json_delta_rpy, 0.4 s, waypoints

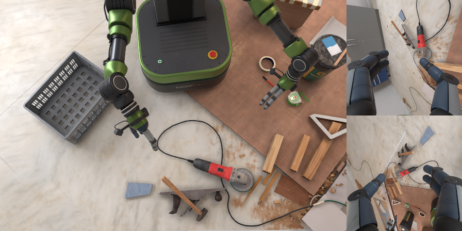R 610 -232 576, 44 18 -88, -69 -56 -46, 80, tips 0 -49 146, 12 48 147, -12 48 147. L 484 276 447, 51 -62 -59, -29 52 -80, 66, tips 0 42 145, 12 -41 147, -12 -41 147. Camera 835 -166 1648, -27 4 -96, 11 99 1

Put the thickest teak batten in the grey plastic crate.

{"right": {"position": {"x": 26.1, "y": 100.1, "z": 40.0}, "rotation": {"roll": 9.8, "pitch": 0.9, "yaw": 1.0}, "grip": 0.64, "thumb": {"thumb_x": 0.0, "thumb_y": -0.3, "thumb_z": 0.0}, "index": {"index_x": 0.0, "index_y": 0.4, "index_z": 0.0}, "middle": {"middle_x": 0.0, "middle_y": 0.4, "middle_z": 0.0}}, "left": {"position": {"x": 46.0, "y": 46.2, "z": 10.5}, "rotation": {"roll": 19.5, "pitch": -5.8, "yaw": -18.0}, "grip": 0.53, "thumb": {"thumb_x": 0.0, "thumb_y": 0.6, "thumb_z": 0.1}, "index": {"index_x": 0.0, "index_y": -0.2, "index_z": 0.0}, "middle": {"middle_x": 0.0, "middle_y": -0.2, "middle_z": 0.0}}}
